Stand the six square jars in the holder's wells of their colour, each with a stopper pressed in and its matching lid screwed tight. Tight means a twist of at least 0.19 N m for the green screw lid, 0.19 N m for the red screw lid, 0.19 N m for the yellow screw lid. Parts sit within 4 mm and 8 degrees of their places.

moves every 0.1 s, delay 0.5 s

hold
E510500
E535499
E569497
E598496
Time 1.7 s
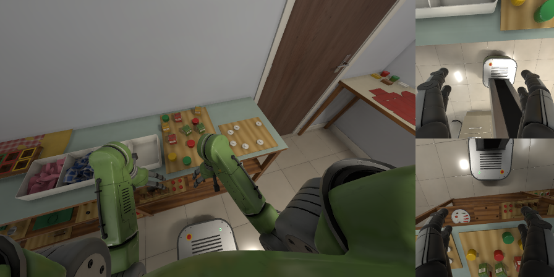C554 R506649302500600500402500480126t518426647i518574647m482574647r482426647e552614247 L436648293500600500598500520126t518574647i518426647m482426647r482574647e453614223 E489554

E612496
E606496
E581497
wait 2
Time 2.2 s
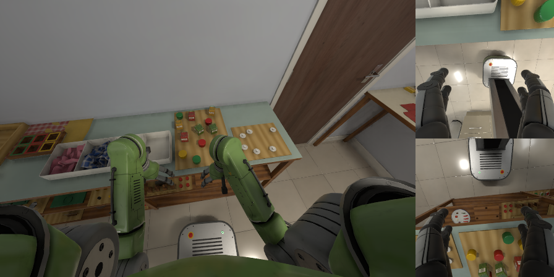C554 R522649299500600500400500504126t518426647i518574647m482574647r482426647e555614235 L453648306500600500600500497126t518574647i518426647m482426647r482574647e453614235 E502553

hold
hold
hold
hold
hold
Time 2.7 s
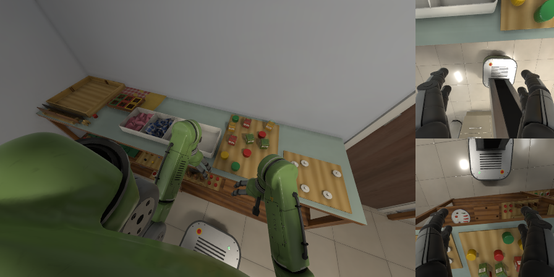C553 R548649285500600500410500543126t518426647i518574647m482574647r482426647e552615214 L487649319500600500591500458126t518574647i518426647m482426647r482574647e459614253 E525553

R508499503503500500500t500504500i500496500m500496500r500504500 L506498507502495499500t500495500i500505500m500505500r500495500
R518498508506500500500t500510500i500490500m500490500r500510500 L513496516505488497500t500490500i500510500m500510500r500490500
R530498514506500499500t500512500i500489500m500489500r500511500 L523494528505480496500t500488500i500512500m500512500r500488500
R541497519506500498500t500510500i500489500m500489500r500511500 L531492539504473495500t500490500i500511500m500511500r500489500
R549496522t500507500i500489500m500489500r500511500 L536490547502469495500t500493500i500511500m500511500r500489500
R553496522501500498500t500505500i500489500m500489500r500511500 L539489549499467495500t500495500i500511500m500511500r500489500
R555496522499500498500t500505500i500489500m500489500r500511500 L539489550498466496500t500495500i500511500m500511500r500489500
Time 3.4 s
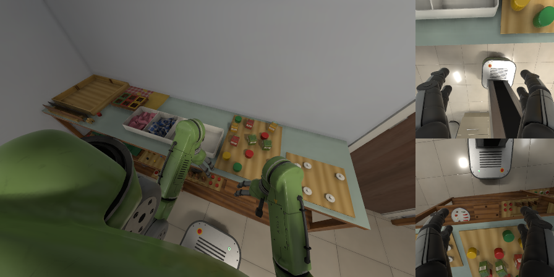C553 R552649287500600505410498543122t518431647i518569647m482569647r482431647e552617213 L490648323502600504594499465121t518569647i518431647m482431647r482569647e460616257 E526553

R555495520498500498500t500506500i500489500m500489500r500511500 L539488550498466497500t500494500i500511500m500511500r500489500
R555495518497500499500t500507500i500489500m500489500r500511500e510495519 L539488549497466497500t500493500i500511500m500511500r500489500e531482552
R556495516497500499500t500508500i500489500m500489500r500511500e526490536 L539488548497466497500t500492500i500511500m500511500r500489500e530477550
R557494515496501500500t500509500i500489500m500489500r500511500e517497523 L538487548498466498500t500491500i500512500m500512500r500488500e531474548
R557494514496501501500t500509500i500488500m500488500r500512500e533485535 L538489547498466499500t500491500i500512500m500512500r500488500
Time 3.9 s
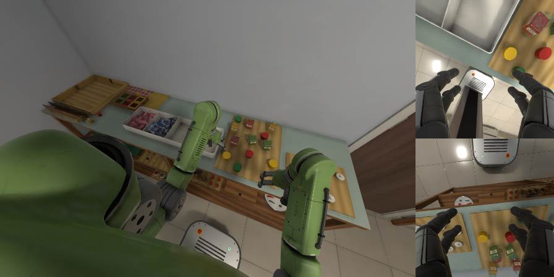C553 R578647298502600509410498543092t518444647i518552647m482552647r482449647e554616226 L509643347505600506597493521091t518556647i518449647m482449647r482551647e473615282 E526553

R557494513496500501500t500509500i500488500m500488500r500512500e536482533 L538490547499467499500t500491500i500505500m500505500r500495500e531473546
R558494512498500500500t500509500i500487500m500487500r500513500e536481529 L535493544500469499500t500491500i500505500m500505500r500495500e528472540
R557494509500500500500t500512499i500487499m500487499r500513499 L526498532501477499500t500488500i500503500m500503500r500497500
R556495506t500512499i500494499m500494499r500506499 L514505517502486498500t500497500i500507499m500507499r500493499
R557493505t500512500i500495500m500495500r500505500 L505504506502493498500t500498500i500502500m500502500r500498500
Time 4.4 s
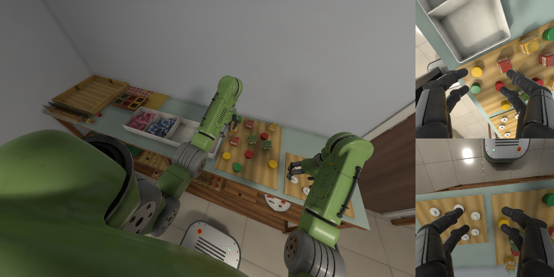C553 R608646307501600502410500543063t518456647i518535647m482535647r482465647e568610245 L530638374504600501565496576062t518543647i518466647m482466647r482534647e491602310 E526553

R556493504501500498500t500512500i500497500m500497500 Lt500498500i500502500m500502500r500498500
R553494502t500502500i500494499m500494499r500506499 L498500499t500496499i500498500m500498500r500501500
R548495502t500501500i500499500m500499500r500501500 Li500499500m500499500r500501500
R538496501t500502499i500498499m500498499r500502499 Lt500498500
R524497500t500509498i500492497m500492497r500508497
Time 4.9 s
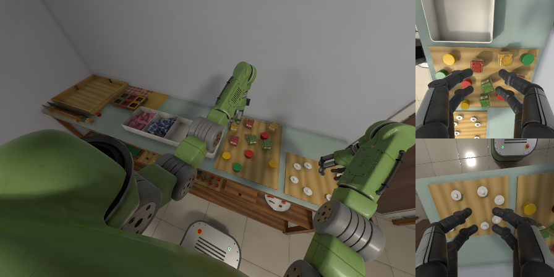C553 R639643311498600499410499543031t518473646i518521646m482521646r482479646e588599257 L541638388504600502534497594045t518533647i518473646m482473646r482528646e499593322 E526553

R510498500t500501500i500501500m500501500r500499500
Rt500501500i500498500m500498500r500502500
Rt500498501i500505502m500505502r500495502
hold
hold
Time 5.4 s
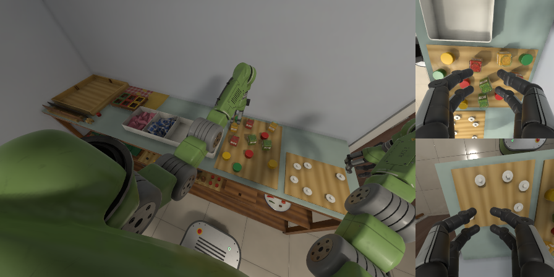C553 R663641313499600500410499543018t518481646i518516645m482516645r482484646e604591263 L541638388505600502534496594041t518529647i518471647m482471647r482529647e499593322 E526553

hold
L498499499
hold
R497498498
hold
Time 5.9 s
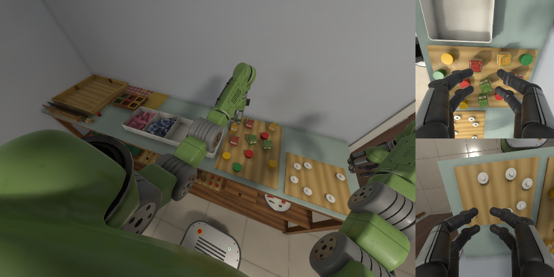C553 R664641313500600500410500543020t518481646i518518646m482518646r482482647e605591264 L542638389505600503534496594041t518529647i518471647m482471647r482529647e499593322 E526553

hold
hold
L498499499 B502500499
B509502495
B520503490
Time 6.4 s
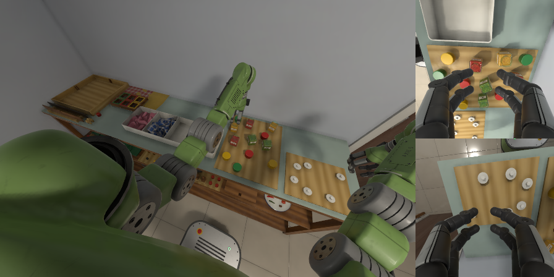C553 R663641313500600500410500543021t518481646i518518647m482518647r482482647e605591263 L541638388505600503534496594041t518529647i518471647m482471647r482529647e499593322 E526553

B529505485
B536506481
B541506479
B543506478
B542506479
B538506481
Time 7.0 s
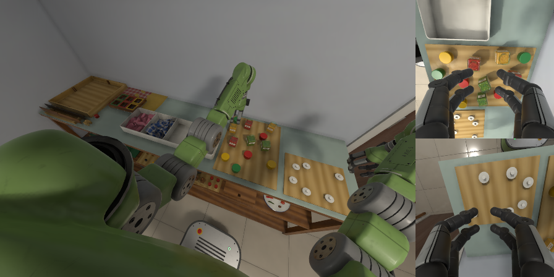C553 R664640314500600501410500543021t518481646i518518647m482518647r482482647e607591267 L542637390505600503534495594041t518529647i518471647m482471647r482529647e501593327 E526553

B531505484
B523504488
B513502493
hold
hold
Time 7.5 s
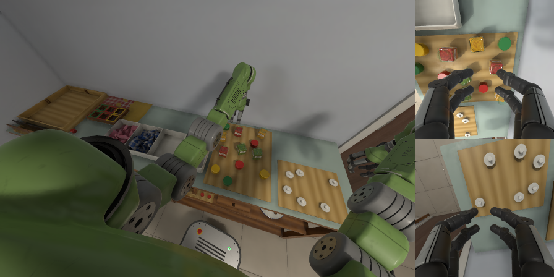C553 R663641312500600500410500543021t518481646i518518647m482518647r482482647e605591263 L541638388505600502534496594041t518529647i518471647m482471647r482529647e500593323 E526553

hold
hold
hold
hold
hold
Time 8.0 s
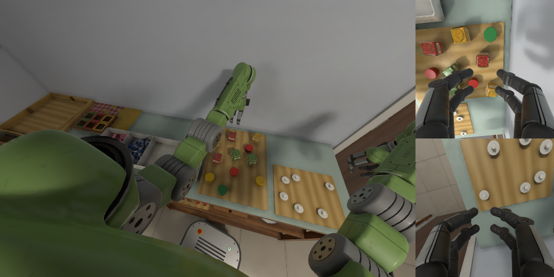C553 R663641312500600500410500543021t518481646i518518647m482518647r482482647e604591262 L541638388505600502534496594041t518529647i518471647m482471647r482529647e498594321 E526553

hold
hold
hold
R498503499e501503502 L498503499e501502502
R498511500e501510502 L499511500e501510502
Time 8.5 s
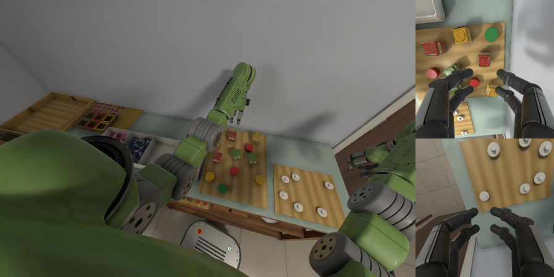C553 R663641313500600500410500543021t518481646i518518647m482518647r482482647e605591263 L541638389505600502534496594041t518529647i518471647m482471647r482529647e499593322 E526553

R498518500e501517502 L499519500e501517502
R499523500e501522502 L499524500e501522501
R499525500e501524502 L498525499e500524501
R498523499e501523502 L498523498e500523501
R498519498e501521501 L498519498e501520502
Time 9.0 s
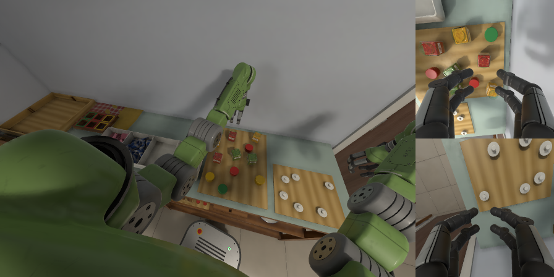C553 R663641313500600500410500543021t518481646i518518647m482518647r482482647e605592264 L541638389505600503534496594041t518529647i518471647m482471647r482529647e499595323 E526553

R498518498e501520502 L498519499e501519502
R498519499e501520502 L498520499e501519502
R498516500e501517502 L499516499e501517502
R499509500e502511502 L499509499e501512502
hold
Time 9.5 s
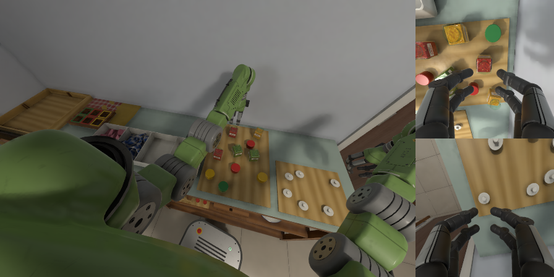C553 R663643313500600500410500543021t518481646i518518647m482518647r482482647e604593263 L541640388505600502534496594041t518529647i518471647m482471647r482529647e499596322 E526553

hold
hold
hold
hold
Rt500498501i500503501m500503501r500497501
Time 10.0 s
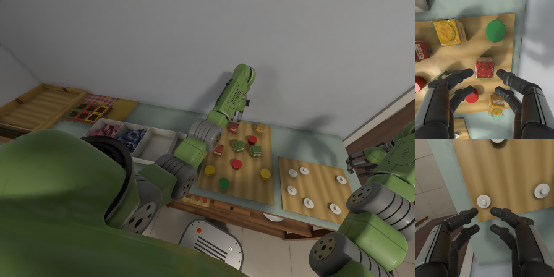C553 R663641313500600500410500543021t518481646i518518647m482518647r482482647e605591263 L541638388505600503534496594041t518529647i518471647m482471647r482529647e499594322 E526553

R498499499t500484505i500516504m500516504r500484504
Rt500465505i500531504m500531504r500467504
Rt500456500i500546500m500546500r500453499 L498499499
Rt500462496i500537497m500537497r500463497
Ri500527495m500527495r500474495
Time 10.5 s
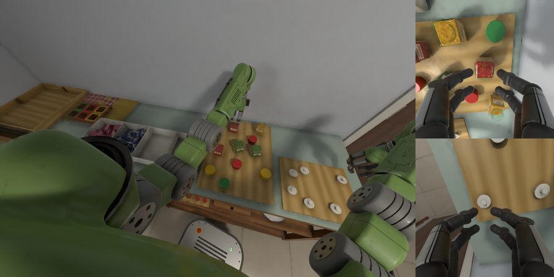C553 R663641313500600500410500543022t518481646i518519647m482519647r482481647e605592264 L541638389505600503534496594041t518529647i518471647m482471647r482529647e499594322 E526553

Rt500490497
hold
Rt500498499
hold
Rt500501500i500499500m500499500r500501500
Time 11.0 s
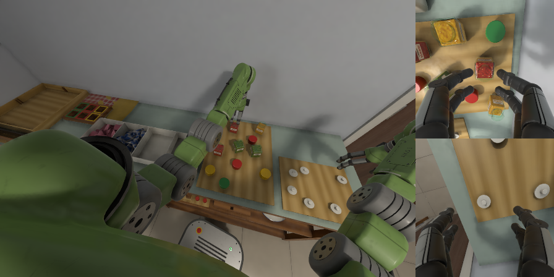C553 R663641313500600500410500543122t518429648i518567648m482567648r482432648e605592264 L541638389505600502534496594041t518529647i518471647m482471647r482529647e499594323 E526553

R494500498t500510500i500493500m500493500r500506500 L498499499500496500500
R486501497t500513500i500488500m500488500r500512500 L498499499500489500500
R473503495t500511500i500488500m500488500r500512500 L499499499500479500500
R459505493t500508500i500489500m500489500r500511500 L499499499499468500500
R449508491t500506500i500489500m500489500r500511500 L499498499499460501500
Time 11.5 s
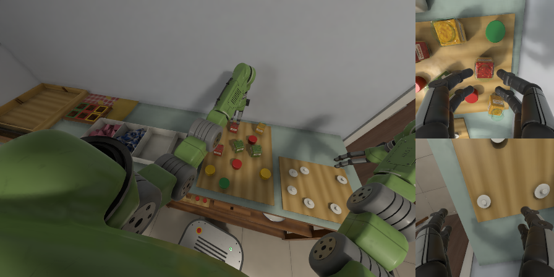C553 R663641313500600500410500543126t518426646i518573646m482573646r482426647e605592264 L541638389505600502534496594041t518529647i518471647m482471647r482529647e499594323 E526553

R444509490t500505500i500488500m500488500r500511500 L499498499499455501500
R443509490t500505500i500489500m500489500r500511500 L499498499500453500500
R443509490t500507500i500488496m500488496r500511497 L499499499499453500500
R443510490t500508500i500488491m500488491r500512493 L499500499499454500500
R443510490t500509500i500487486m500487486r500512487 L500502500499456500500
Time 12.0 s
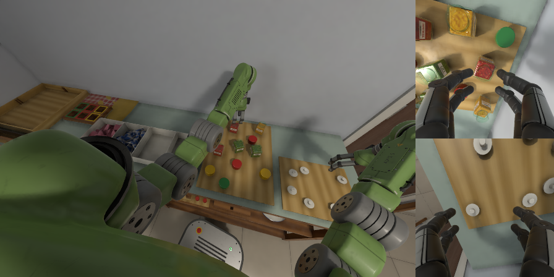C553 R647644310501600501410500543098t518442647i518556647m482556647r482443647e592601258 L541638389502600503487497599041t518529647i518471647m482471647r482529647e500595323 E526553

R445511490t500509497i500489488m500489488r500512487 L500504499499465499500
R448513491t500509492i500490492m500490492r500510490 L499505499500477499500
R459515493t500509489i500490497m500490497r500510496 L498504499500488500500
R475514495t500511487i500494499m500494499r500509499 L499501499
R488510497t500510491i500495500m500495500r500505500
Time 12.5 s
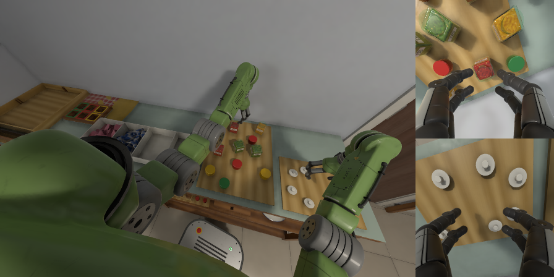C553 R617649305501600501410501543067t518453647i518536638m482536638r482463640e572611246 L542638389499600502416499554041t518529647i518471647m482471647r482529647e502596325 E526553

Rt500508495i500495500m500495500r500505500
Rt500506499i500495500m500495500r500505500
Rt500505500r500504500
Rt500507500
Rt500503499i500498499m500498499r500502499
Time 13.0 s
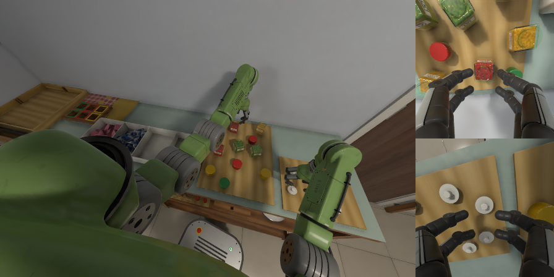C553 R600656302501600500410501543038t518470632i518523631m482523631r482477631e563617238 L542640389499600501406499534041t518529647i518471647m482471647r482529647e503597325 E526553

Rt500504498i500494497m500494497r500506497
Rt500501500i500499500m500499500r500501500 L499499498
Rt500503500i500496499m500496499r500504499
Rt500502501i500503502m500503502r500497502
Ri500503501m500503501r500497501
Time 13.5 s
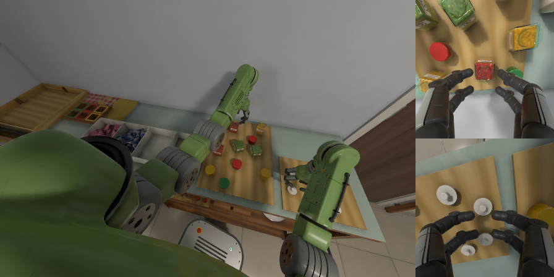C553 R600656302500600500410500543024t518479631i518518631m482518631r482482631e562617238 L542640389499600501406499535041t518529647i518471647m482471647r482529647e502597325 E526553

hold
R499500499 L499500499
R500502499 L499503499500499500500
R501504499 L499507499
R502505498 L499512500
R501507498 L499514500t500496500i500503500m500503500r500497500
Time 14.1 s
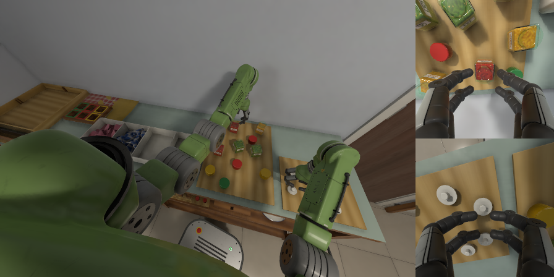C553 R600656302500600500410500543020t518482631i518517630m482517630r482483630e562617238 L542640389499600501406499535041t518529647i518471647m482471647r482529647e502597325 E526553

R500511499 L499511499t500491500i500509500m500509500r500491500
R499513499t500504500i500497500m500497500r500503500 L499507498t500487500i500512500m500512500r500488500
R499511499t500506500i500495500m500495500r500505500 Lt500488500i500512500m500512500r500488500
R500507499i500495500m500495500r500505500 Lt500498499i500503499m500503499r500497499
Rt500503500i500495500m500495500r500505500 Lt500496497i500507497m500507497r500494497
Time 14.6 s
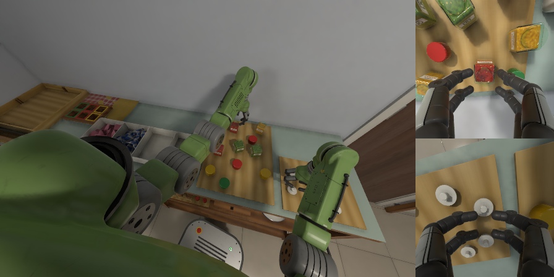C553 R600658302500600500410500543021t518482631i518518631m482518631r482482631e562619238 L542645389499600501406499534041t518529647i518471647m482471647r482529647e502600325 E526553

Rt500498500i500499500m500495500r500505500 L499497499t500492495i500513494m500512494r500489494
R499500499t500500499i500497498m500497498r500503498 L499489499i500512495
R499498500t500504497i500492496m500494496r500506496 L498477499t500492497r500489496
R500491501t500507496i500489494m500491494r500509494 L495461499t500491497i500513495m500513495r500488496
R501482505t500507496 L488450500t500492497i500511496m500511496r500490496
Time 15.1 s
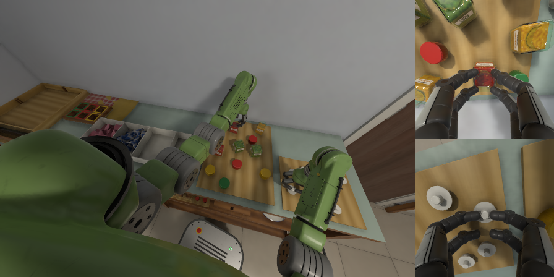C553 R600664302500600500410500543011t518487631i518515631m482514631r482486631e562622237 L542647389499600501406499534022t519519647i518480647m482481647r482519647e502601324 E526553

R504473516t500509496i500488495m500493497r500507497 L471455501500499500500t499491497i500513495m500512496r500487496
R508469525 L453469503t499490496i500515494m500514495r500486495
R507475524i500488494 L442484504499499500500t499489496i500516494m500515494r500485494
R504485517i500487493 L437494505499498500500
R502493508 L435498504
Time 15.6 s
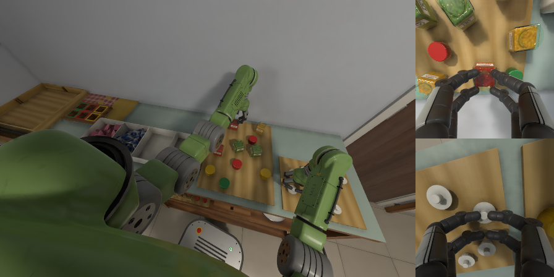C553 R600661302500600500410500543009t518487630i518512629m482506627r482494627e563620239 L541635389500600501406499534019t519517646i518482646m482483645r482517645e501594325 E526553

L436497503500499501500
L437497503500499501500
L437498504499498501500
L437498504499498501500
L437498504
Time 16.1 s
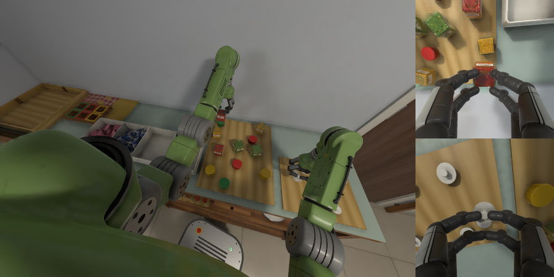C553 R604650313500600500410500543008t518488630i518512631m482506628r482494628e568611249 L514624391501600502405500531018t519517646i518483645m482483645r482517645e485591323 E526553

L438498504500499501500
Rt500507496i500488493 L438497504500498501500
L439497504
Rm500495497 L439497503500498501500
L439497503
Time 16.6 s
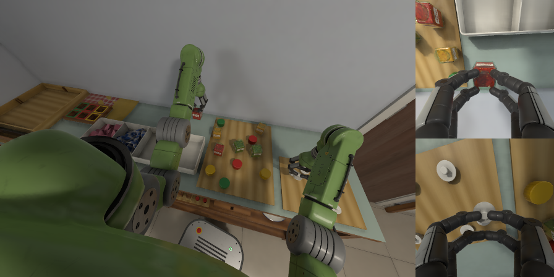C553 R604650313500600500410500543008t518488630i518512631m482506628r482494628e568612249 L480624394500600502404500529018t519517646i518483645m482483645r482517645e469590322 E526553

L439497504
L439497504501498500500
L439497503
L439497503501499501500
L440497504501499501500
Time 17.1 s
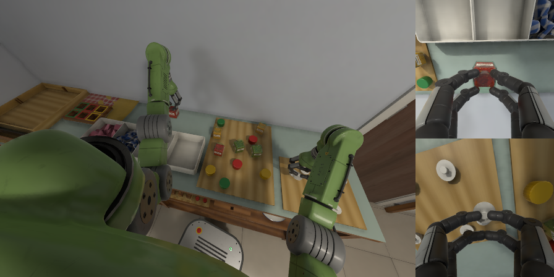C553 R604650313500600500410500543008t518488630i518512630m482506628r482494628e569612249 L446623397500600501403500526018t519517645i518483645m482483645r482517645e453587325 E526553

L443498504501498501500
L448501503501498501500
L464505501
L480507500
L493504500
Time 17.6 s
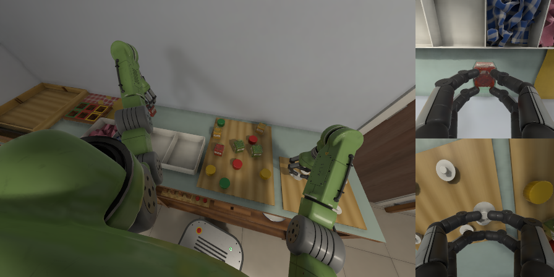C553 R604650313500600500410500543008t518488630i518512631m482506628r482494628e569612249 L413623400500600501403500524018t519517645i518483645m482483645r482517645e436583330 E526553

L500500499
hold
hold
hold
hold
